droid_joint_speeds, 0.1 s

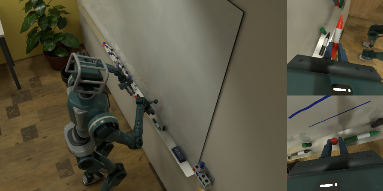R joints 36 4 -52 96 9 -92 59, 504 14 830, 51 7 -85, -7 -99 -12, 23. L joints 58 75 -79 113 -81 38 -61, 433 230 860, 30 -59 -74, -95 -17 -26, 18. Torso joints 375. Base. Camera -232 -1250 2519, 32 62 -72, 90 -44 2

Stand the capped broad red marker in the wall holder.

[-0.25, -0.05, 0.51, 0.34, 0.35, -0.11, 0.49, 1.00, 0.00, 0.00, 0.00, 0.00, 0.00, 0.00, 0.00, 1.00, 0.001, 0.000, 0.000, 0.00]
